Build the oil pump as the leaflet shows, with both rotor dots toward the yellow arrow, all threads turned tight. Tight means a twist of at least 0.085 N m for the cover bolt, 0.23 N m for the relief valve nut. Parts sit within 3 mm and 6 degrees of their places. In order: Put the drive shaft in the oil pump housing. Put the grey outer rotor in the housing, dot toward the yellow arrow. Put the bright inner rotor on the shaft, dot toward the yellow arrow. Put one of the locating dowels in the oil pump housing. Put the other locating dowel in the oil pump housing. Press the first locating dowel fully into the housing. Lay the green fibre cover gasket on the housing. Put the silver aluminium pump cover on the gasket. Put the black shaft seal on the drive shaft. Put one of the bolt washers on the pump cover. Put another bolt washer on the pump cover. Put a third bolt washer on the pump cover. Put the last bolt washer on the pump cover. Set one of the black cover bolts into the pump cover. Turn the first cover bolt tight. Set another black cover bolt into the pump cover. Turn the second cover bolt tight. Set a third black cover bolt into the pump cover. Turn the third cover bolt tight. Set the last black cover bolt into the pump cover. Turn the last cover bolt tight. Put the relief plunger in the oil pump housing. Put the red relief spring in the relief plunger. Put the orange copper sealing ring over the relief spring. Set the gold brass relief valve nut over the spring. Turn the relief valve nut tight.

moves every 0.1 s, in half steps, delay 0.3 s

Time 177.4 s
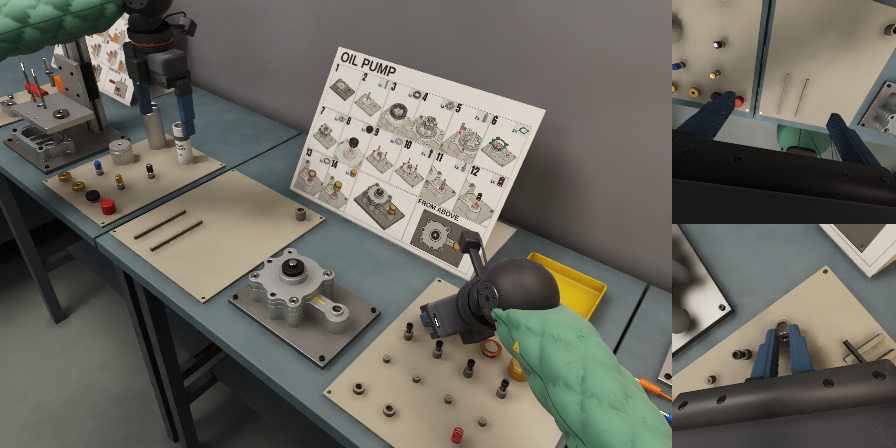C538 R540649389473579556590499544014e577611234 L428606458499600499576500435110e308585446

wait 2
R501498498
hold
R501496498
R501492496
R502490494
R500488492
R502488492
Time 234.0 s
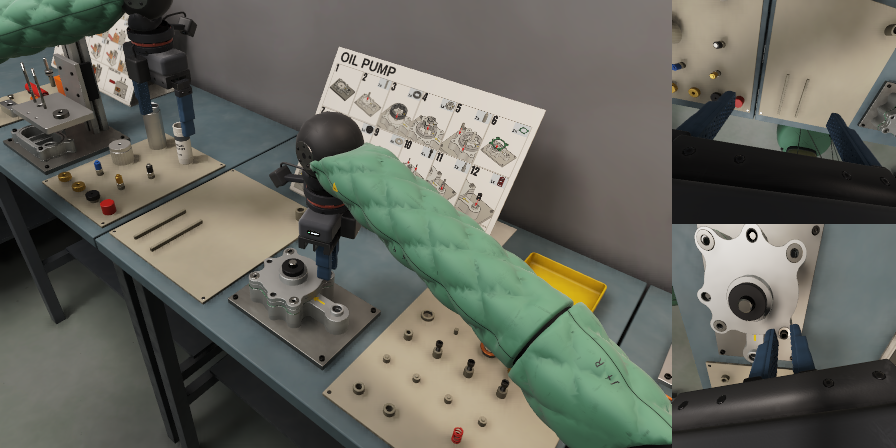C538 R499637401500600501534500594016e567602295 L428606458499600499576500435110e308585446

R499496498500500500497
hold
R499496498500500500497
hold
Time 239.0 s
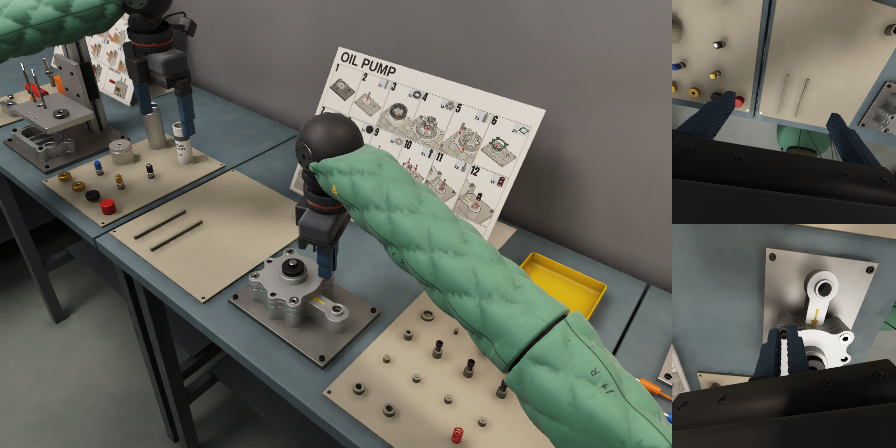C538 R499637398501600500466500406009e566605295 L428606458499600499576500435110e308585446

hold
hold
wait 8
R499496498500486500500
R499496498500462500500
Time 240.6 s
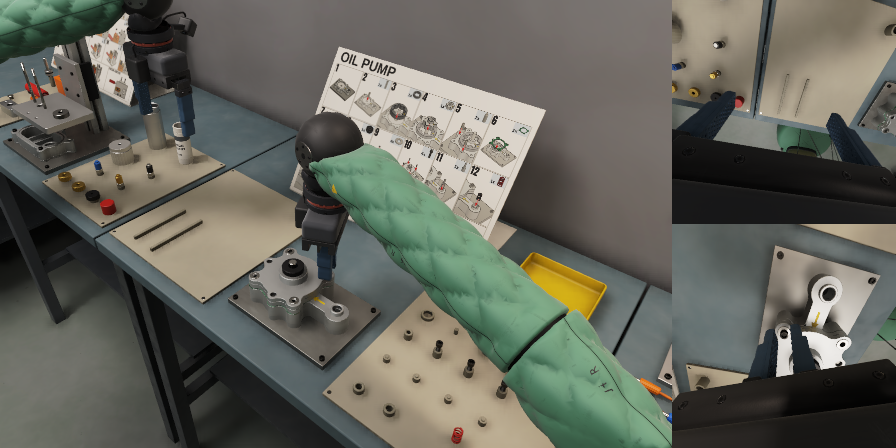C538 R499637399501600500488500401017e566605295 L428606458499600499576500435110e308585446

R501496498500436500500
R501496498500434500500
R501496498500434500500
R499498498500436500500
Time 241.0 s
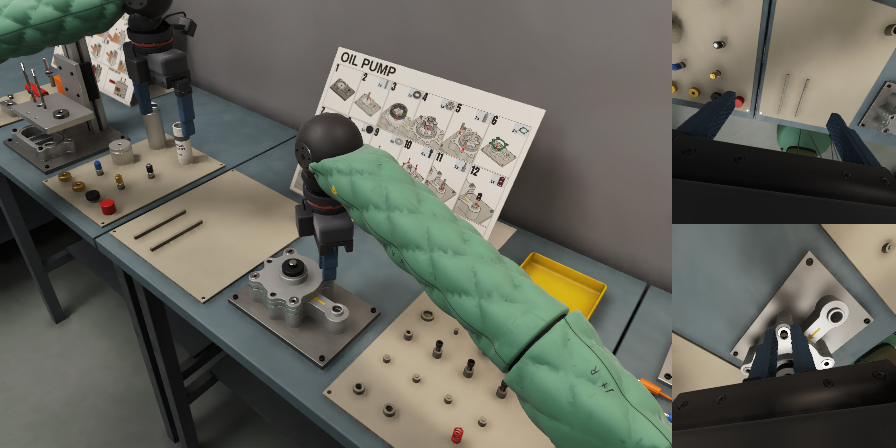C538 R500637399501600501534500406017e567605295 L428606458499600499576500435110e308585446

R499498498500434500500
R499498498500436500500
R501496498500436500500
R501496496502436501500
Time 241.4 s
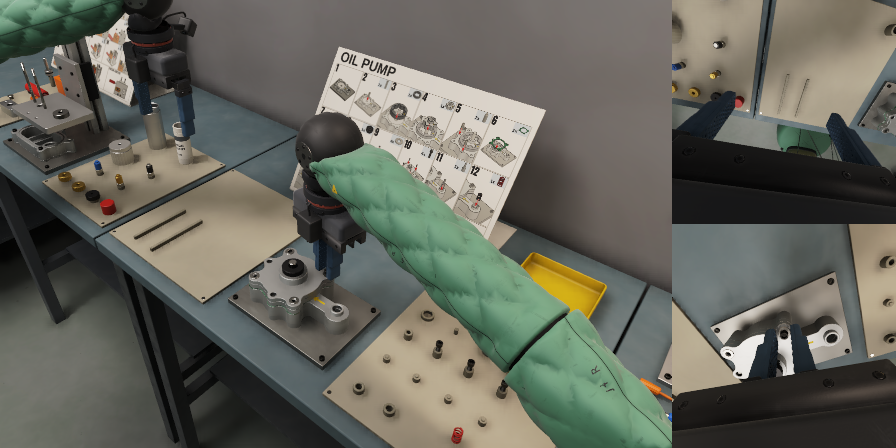C538 R500637399501600501573500432017e566605295 L428606458499600499576500435110e308585446

R501498496502436501500
R501498496500436500500
R501498498501434498500
R499496498501436498500
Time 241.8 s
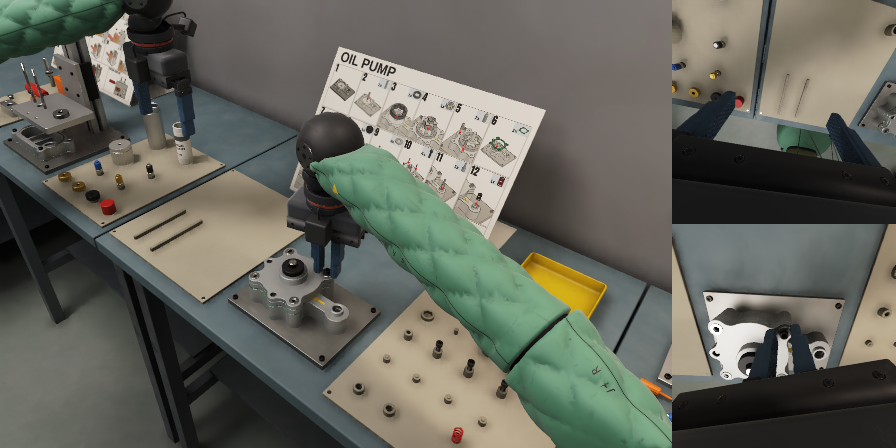C538 R500637400500600502596500472017e567605295 L428606458499600499576500435110e308585446

R499496498500436500500
R501496498500436500500
R501498498500434500500
R501498498500434500500
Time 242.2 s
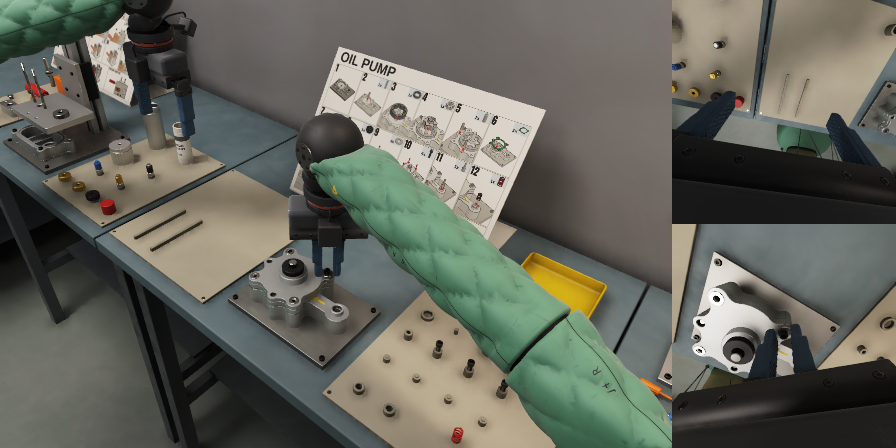C538 R500637400500600501598500518017e567604295 L428606458499600499576500435110e308585446

R499498498500436500500
R501496498500436500500
R501496496500436500500
R501496496500434500500
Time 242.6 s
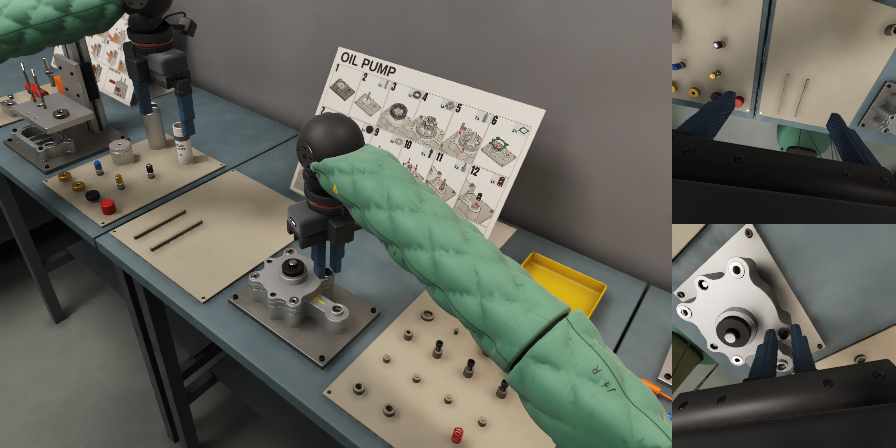C538 R500637401500600501580500561017e567604295 L428606458499600499576500435110e308585446

R499498496501436498500
R499498498501450498500
R499498498500474500500
hold
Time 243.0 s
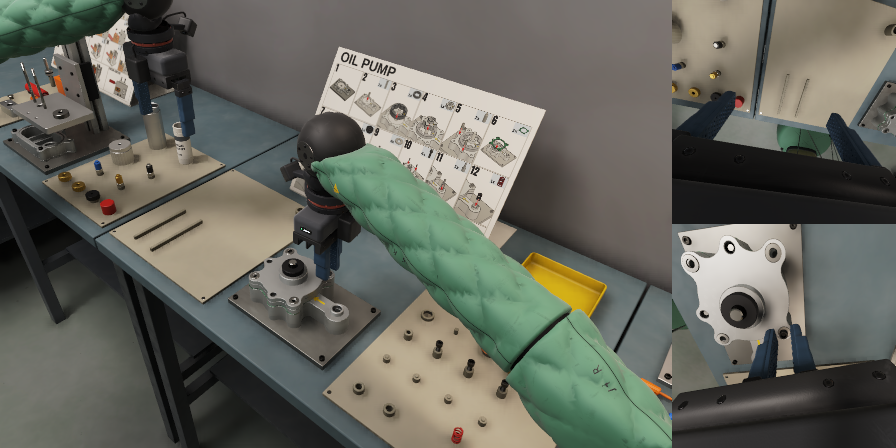C538 R499637401500600501544499590017e567604295 L428606458499600499576500435110e308585446

hold
hold
R501496498
hold
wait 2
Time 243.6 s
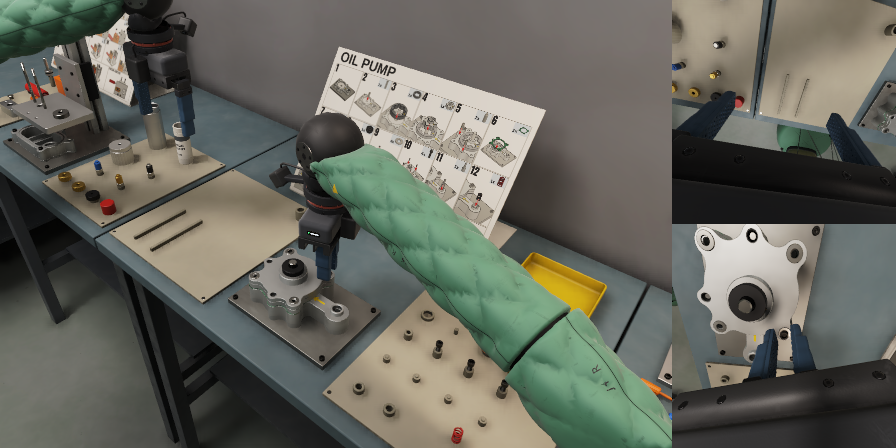C538 R499637401500600501534500594017e567604295 L428606458499600499576500435110e308585446

R501498498500500500497
R501498498500500500497
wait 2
R501496496500500500497
R501496496500500500497
hold
R499498498502500501497
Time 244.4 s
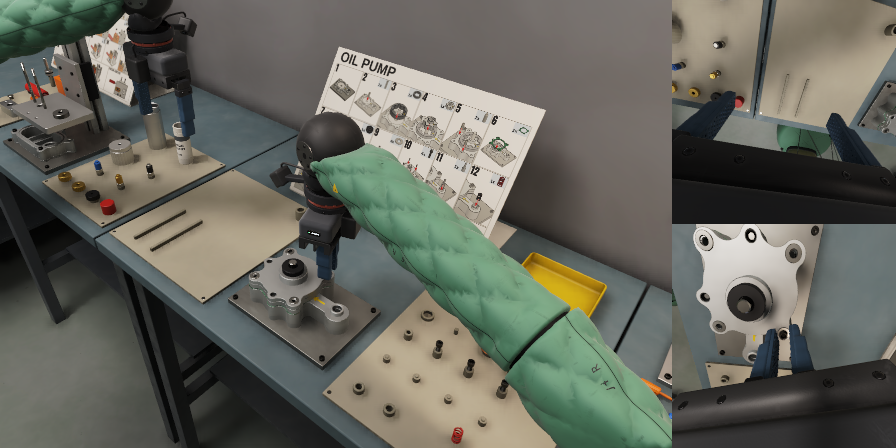C538 R499637401500600500534500594014e567604295 L428606458499600499576500435110e308585446

hold
hold
hold
R501498498500500500497
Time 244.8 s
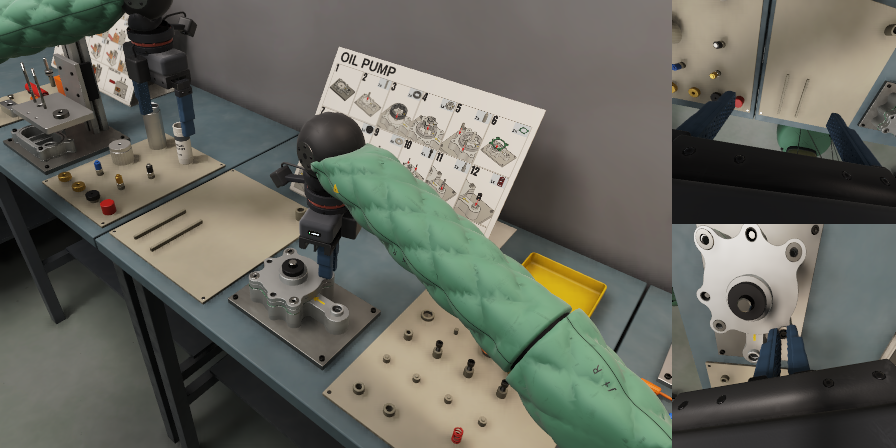C538 R499637401499600501534499594009e567604295 L428606458499600499576500435110e308585446

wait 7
R499496498
hold
hold
hold
hold
hold
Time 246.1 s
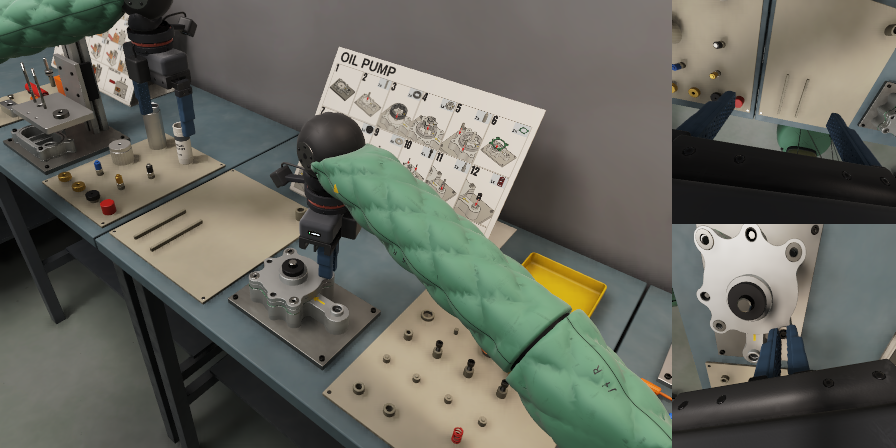C538 R499637401500600501534499594009e567604295 L428606458499600499576500435110e308585446

hold
R499496498500518500500
R501496496500550500500
R501496496500574500500
R501496496502582501500
R499496498502584501500
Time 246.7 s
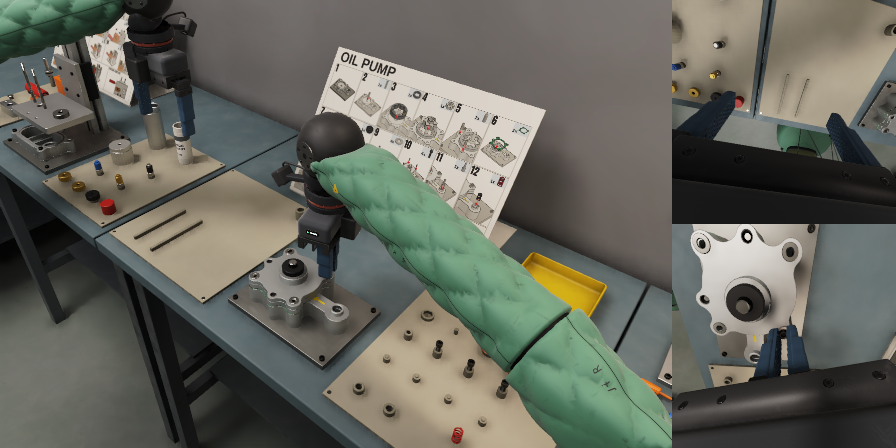C538 R499637400500600501548499588009e567604295 L428606458499600499576500435110e308585446

R499496498499584502500
R499496498499584502500
R501496498500582500500
R501496498500584500500
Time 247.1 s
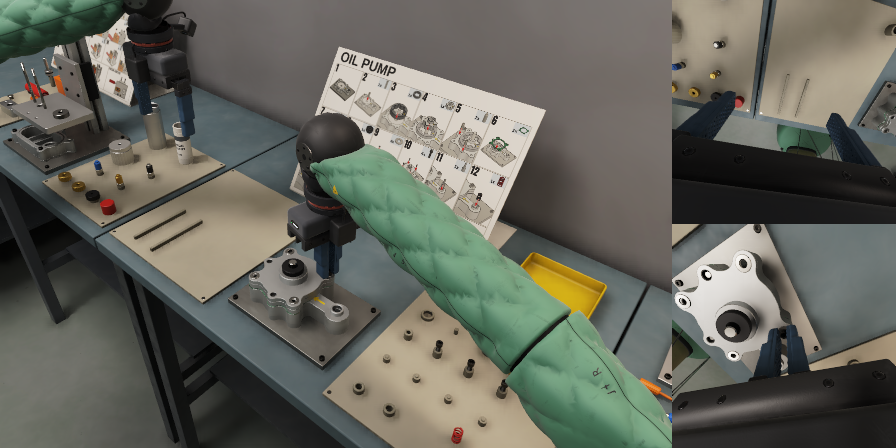C538 R500637400500600501589500546009e567605295 L428606458499600499576500435110e308585446

R501498498502584501500
R501498498502584501500
R501496498500584500500
R501496498500584500500
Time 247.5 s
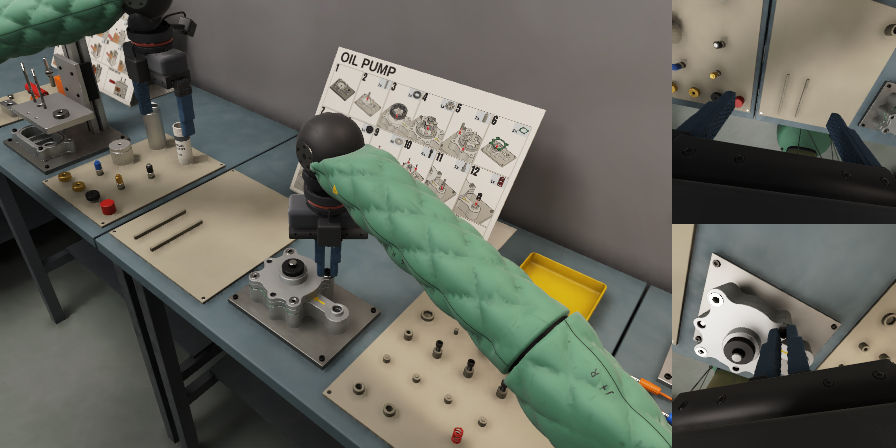C538 R500637400500600501599500488009e566606295 L428606458499600499576500435110e308585446

R501496498500584500500
R501496498502582501500
R501496498502584501500
R501496498500584500500
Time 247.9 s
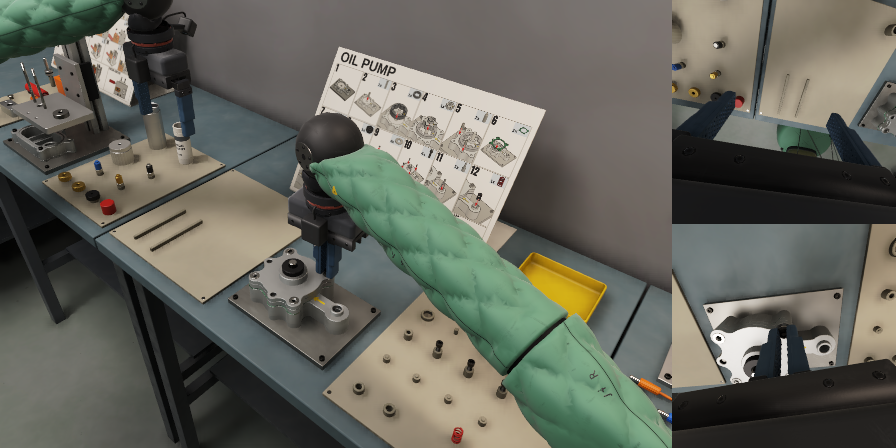C538 R500637399501600501575500434009e566607295 L428607458499600499576500435110e308585446

R501496498500584500500
R501496498500582500500
R501496498500584500500
R501496498500582500500
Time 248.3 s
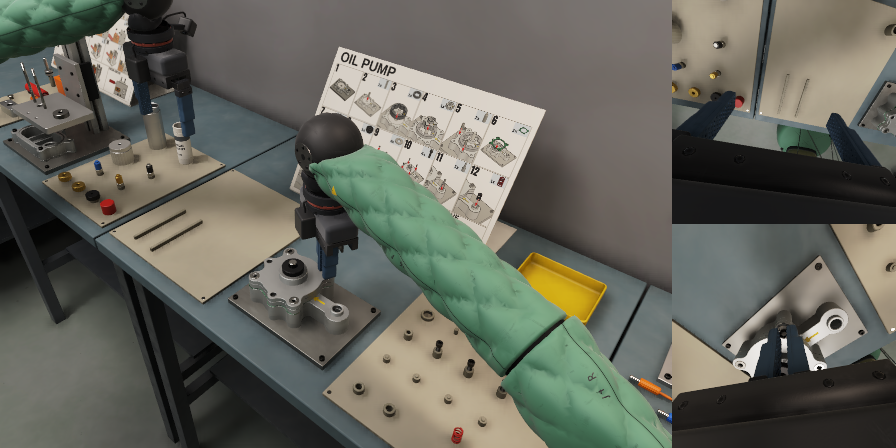C538 R500637399501600501525501403009e566608295 L428606458499600499576500435110e308585446

R501496498502564501500
R501496498502536501500
hold
hold
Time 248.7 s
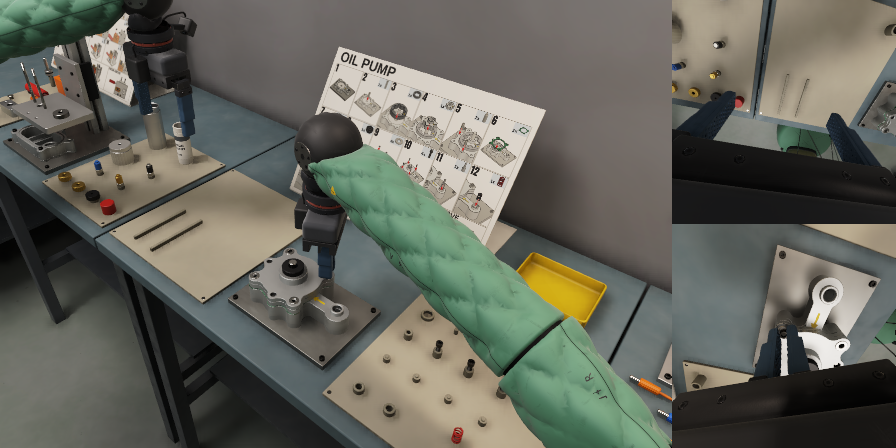C538 R499637399501600500471501404009e566609296 L428606458499600499576500435110e308585446

hold
R501498498500500500508
hold
hold
hold
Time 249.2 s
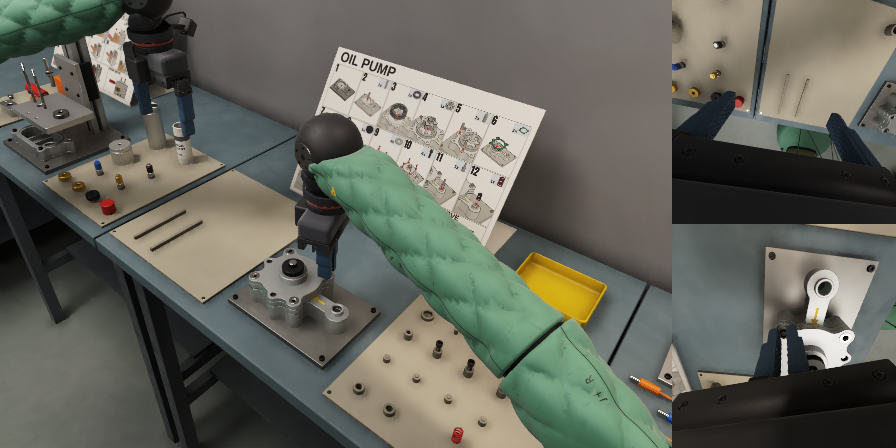C538 R499637399501600501466501406009e566609296 L428606458499600499576500435110e308585446

hold
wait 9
R499496496500486500500
R499496496500462500500
R501496498500442500500
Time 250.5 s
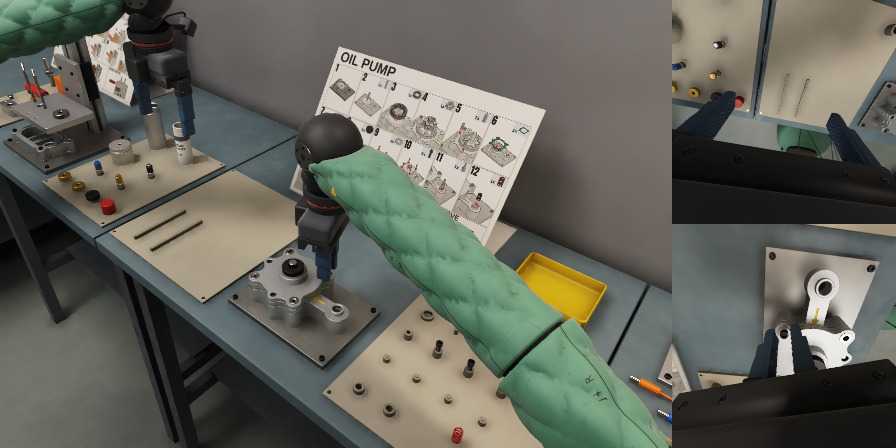C538 R499637399501600501466501406017e566609296 L428606458499600499576500435110e308585446

R501498498500436500500
R501498498500434500500
R501498496500434500500
R501496496501436498500
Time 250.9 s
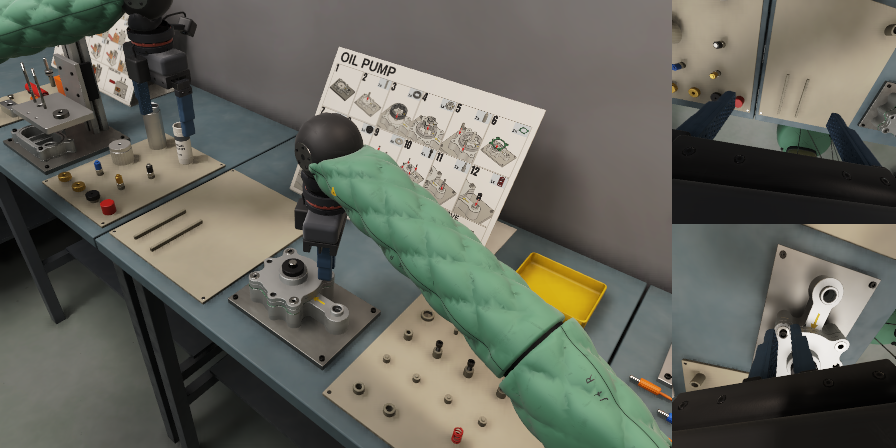C538 R499637399500600501494501400017e566608296 L428606458499600499576500435110e308585446

R501496498502436499500
R499496498500436500500
R501498498500434500500
R501498498500434500500
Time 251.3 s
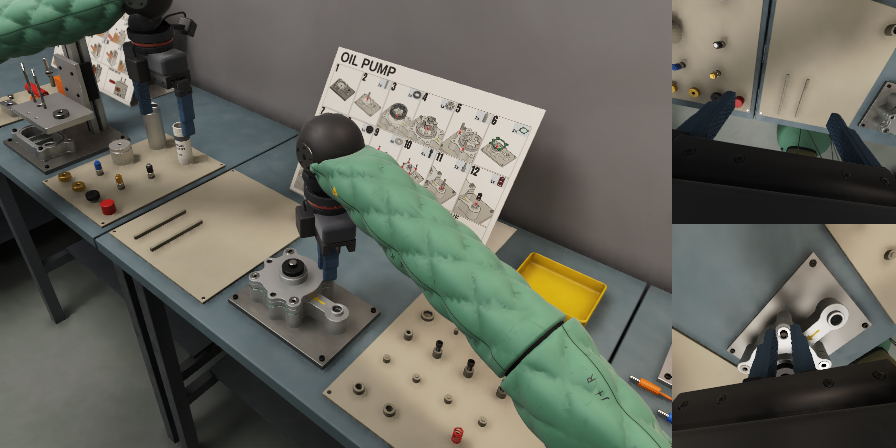C538 R500637399501600501539500408017e566608295 L428606458499600499576500435110e308585446

R501496498500436500500
R501496498500436500500
R499496498500436500500
R499498496500434500500
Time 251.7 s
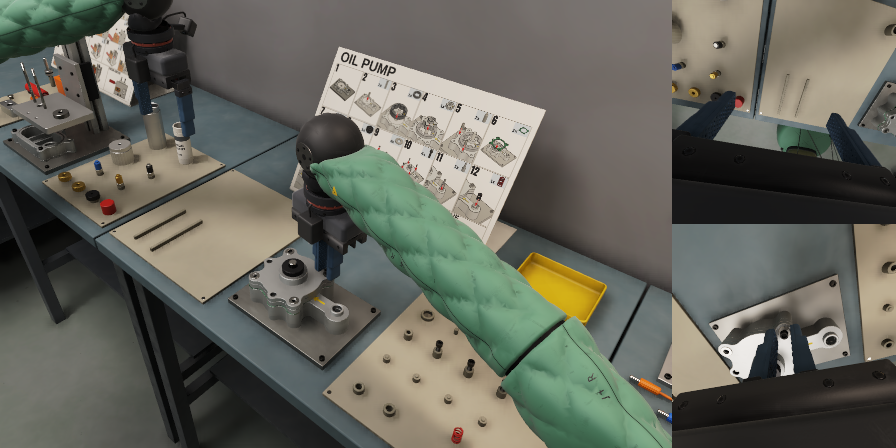C538 R500637399500600501577500436017e566608295 L428606458499600499576500435110e308585446

R501498496500434500500
R501498496500436500500
R501496498500436500500
R499496498500436500500
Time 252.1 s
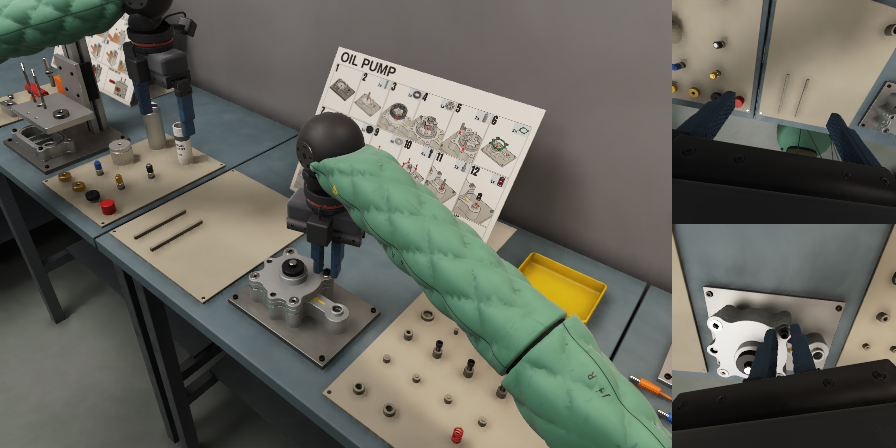C538 R500637400500600501597500477017e566607295 L428606458499600499576500435110e308585446

R501496498500434500500
R501498498500436500500
R499498498502438501500
R499498496502436501500
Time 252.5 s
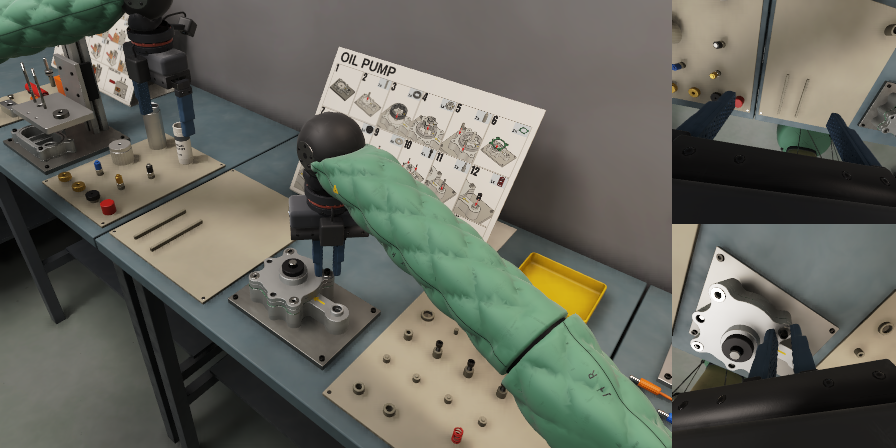C538 R500637400500600500597500524017e566607295 L428606458499600499576500435110e308585446

R501496496501436498500
R501496498501436498500
R499496498500436500500
R499498498500434500500
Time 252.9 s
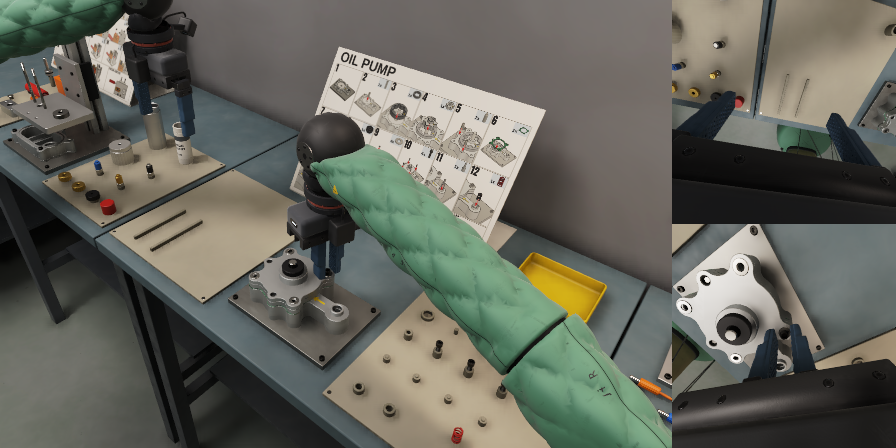C538 R500637400500600501577500564017e566606295 L428606458499600499576500435110e308585446

R501498498500448500500
R501498498500474500500
hold
hold
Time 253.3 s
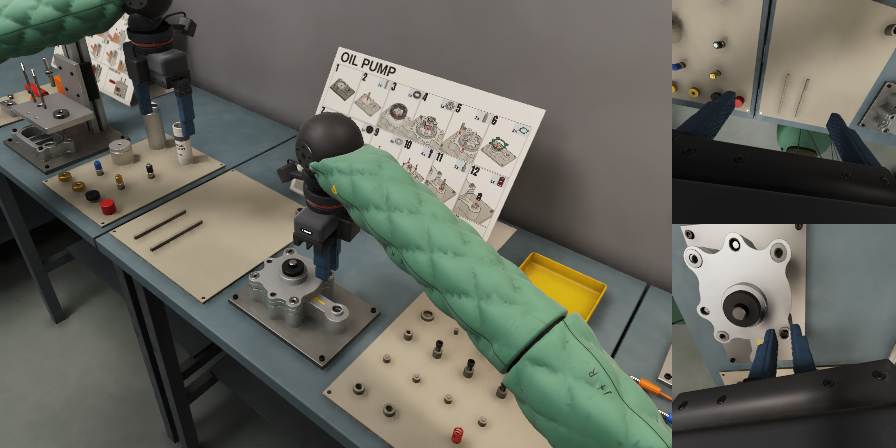C538 R499637401500600501540499592017e566606295 L428606458499600499576500435110e308585446

hold
hold
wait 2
R501496496500500500497
R501496496500500500497
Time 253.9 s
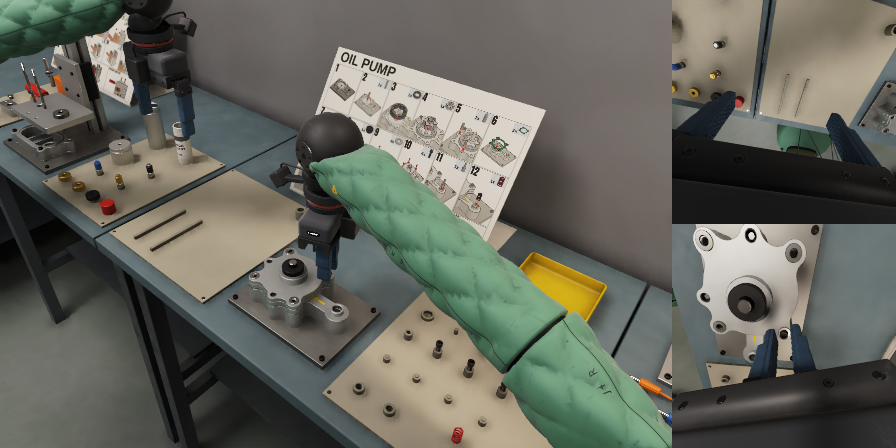C538 R499637401500600500534500594017e566606295 L428606458499600499576500435110e308585446

R501496498500500500497
R499498498
R499498498500500500497
hold
hold
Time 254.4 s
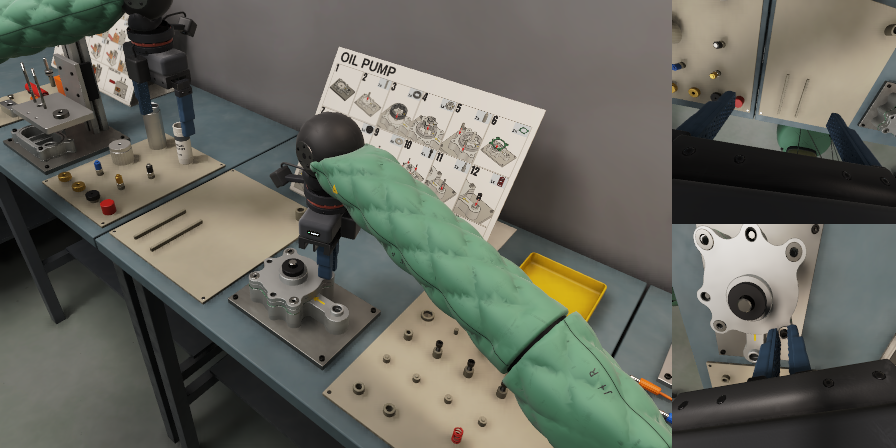C538 R499637401500600500534500594010e566606295 L428606458499600499576500435110e308585446

hold
hold
hold
hold
hold
R501498498
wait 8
R501496498
hold
hold
R501496498502518501500
R501496496502550501500
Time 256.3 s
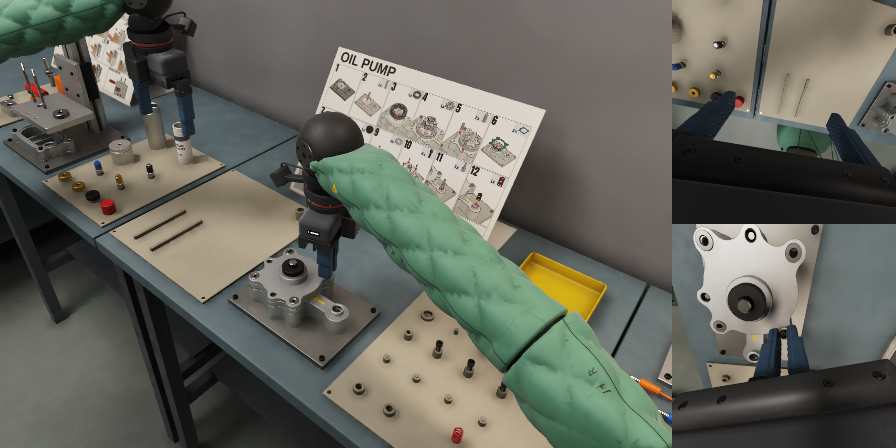C538 R499637401500600500534500594009e566606296 L428607458499600499576500435110e308585446

R501496496500574500500
R499496496500582500500
R499496498500584500500
R499496498500584500500
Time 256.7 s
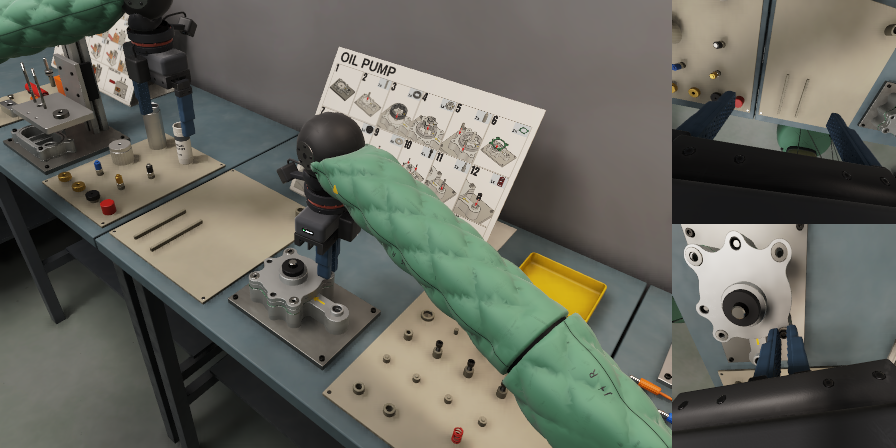C538 R499637401500600500560500580009e566606295 L428606458499600499576500435110e308585446

R499496498500582500500
R499496498502582501500
R499496498502586501500
R501496496500584500500
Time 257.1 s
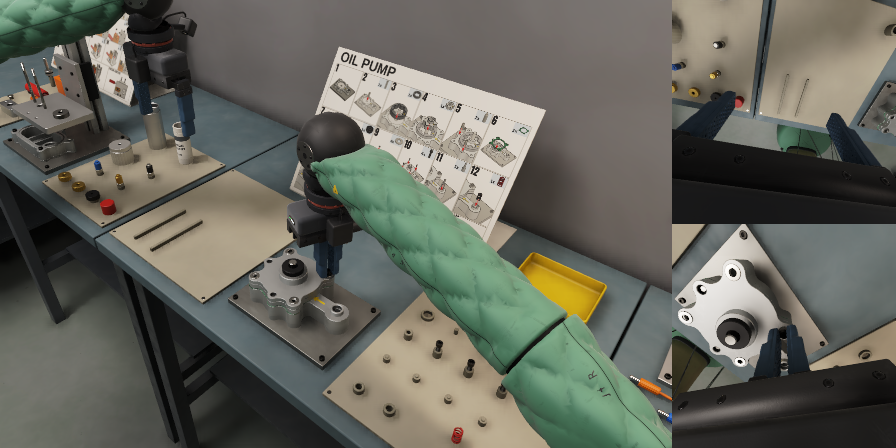C538 R500637400500600500595500532009e566607295 L428606458499600499576500435110e308585446

R501496496500582500500
R501496498500584500500
R501496498500584500500
R501496498501586502500
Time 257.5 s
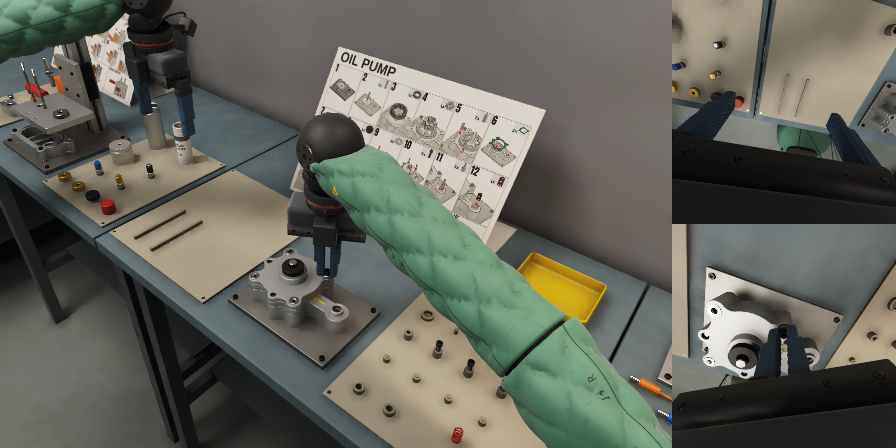C538 R500637400500600501596500473009e566608295 L428606458499600499576500435110e308585446

R501496498502584501500
R501496498500582500500
R501496498500582500500
R501496498500584500500
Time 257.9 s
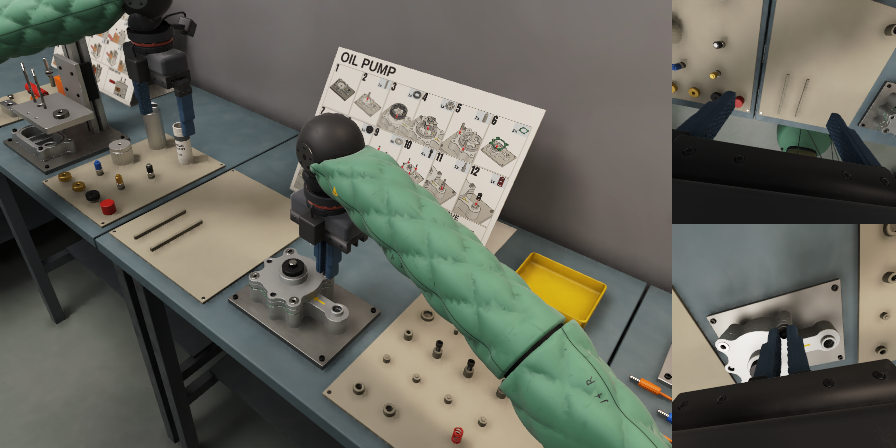C538 R500637399500600501564501423009e566610295 L428606458499600499576500435110e308585446

R501496498500584500500
R501496498502584501500
R501496498502582501500
R501496498500566500500
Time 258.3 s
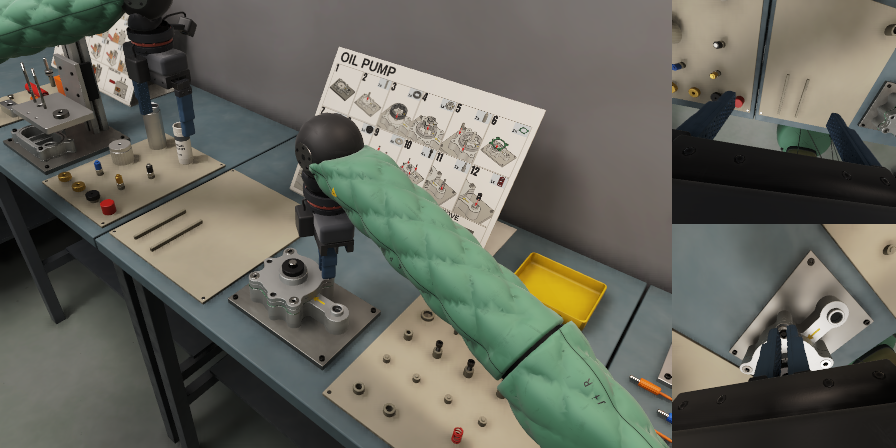C538 R500637399501600501510501400009e566610296 L428606458499600499576500435110e308585446

R499496498500536500500
hold
hold
hold
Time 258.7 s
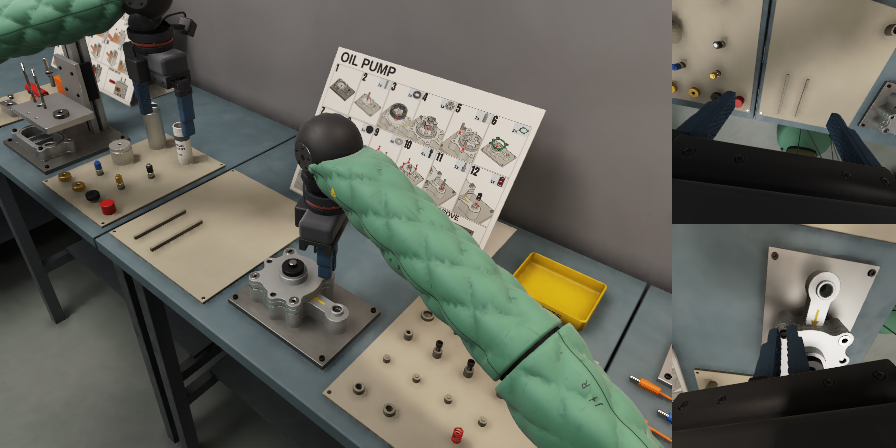C538 R499637399501600501466501406009e565611296 L428606458499600499576500435110e308585446

R501498498500500500508
hold
hold
hold
hold
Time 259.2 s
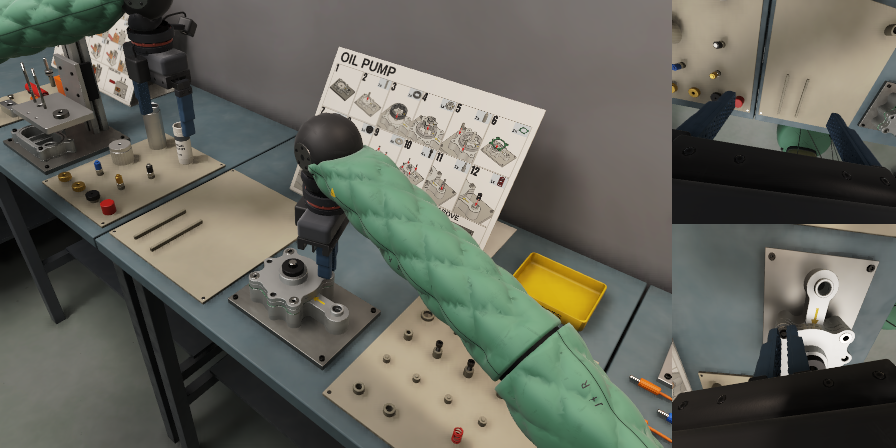C538 R499637399501600501465501406012e565611296 L428606458499600499576500435110e308585446

R499496496
hold
hold
hold
hold
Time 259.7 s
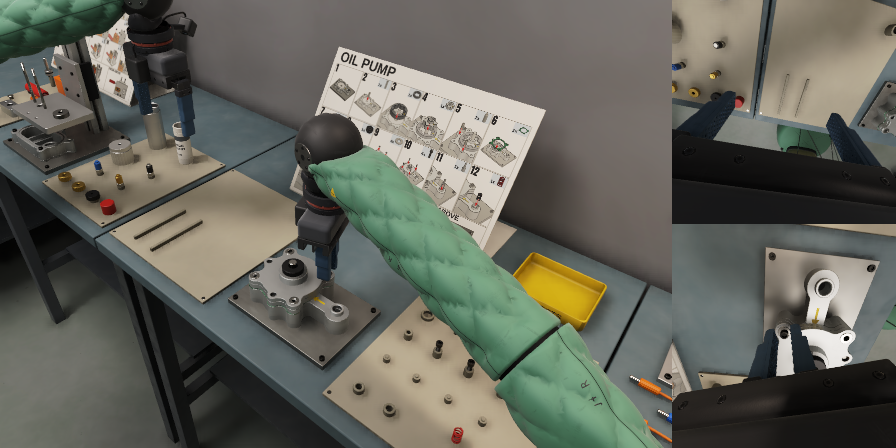C538 R499637398501600501465501406017e565611296 L428607458499600499576500435110e308585446

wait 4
R501498498500486500500
R501498498500462500500
R501496498500444500500
R501496498500436500500
R501496498500434500500
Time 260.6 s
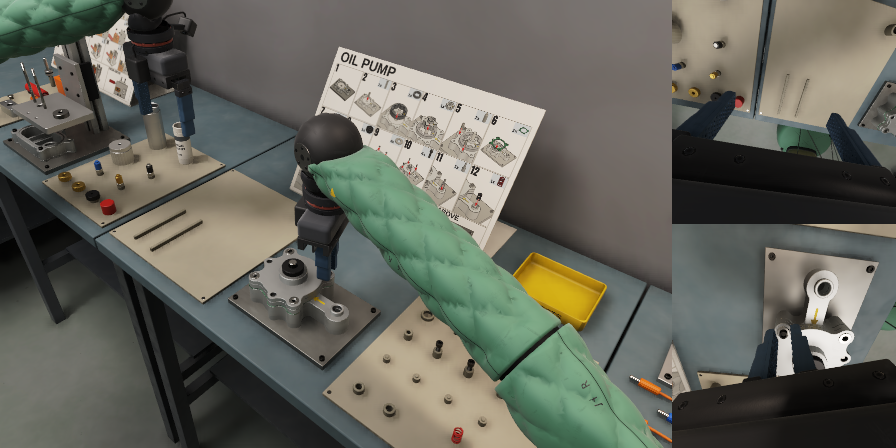C538 R499637398501600501472501404017e565611296 L428606458499600499576500435110e308585446

R499498498500434500500
R499496498502434501500
R499496498502434501500
R501496498501434498500
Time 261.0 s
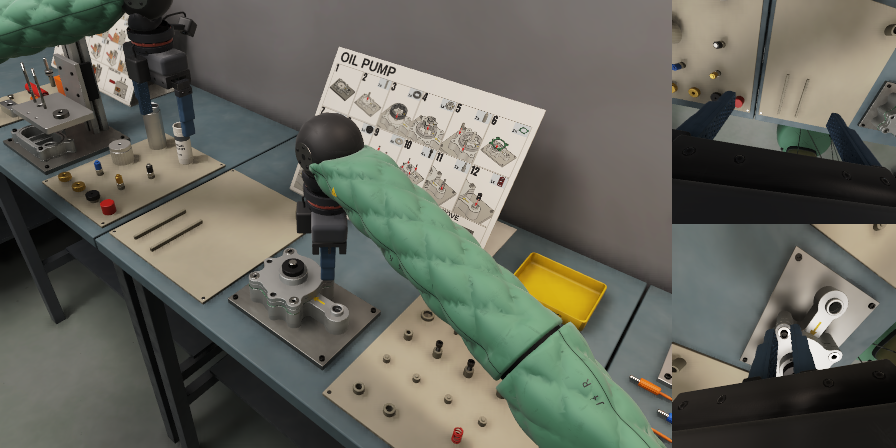C538 R500637399501600501516501401017e566611296 L428606458499600499576500435110e308585446

R501498498501436498500
R501498496500436500500
R501498496500436500500
R501498496500436500500
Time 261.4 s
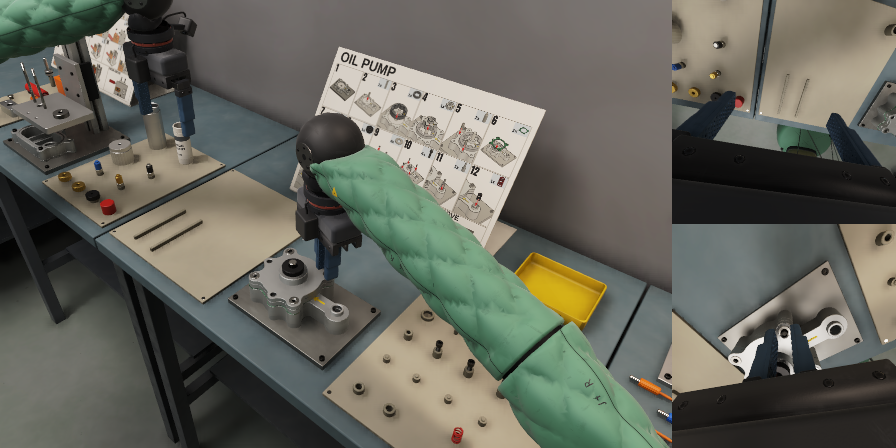C538 R500637399501600501560501420017e566610296 L428606458499600499576500435110e308585446

R501498498500436500500
R501498498500436500500
R499496498500434500500
R499496496501436498500
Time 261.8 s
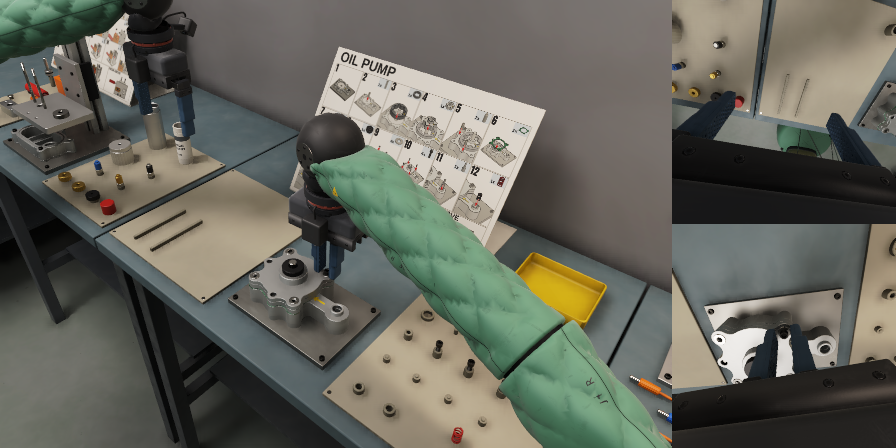C538 R500637399500600501589501454017e566609295 L428606458499600499576500435110e308585446

R499496496501436498500
R501498498500436500500
R501498498500434500500
R501498498500436500500
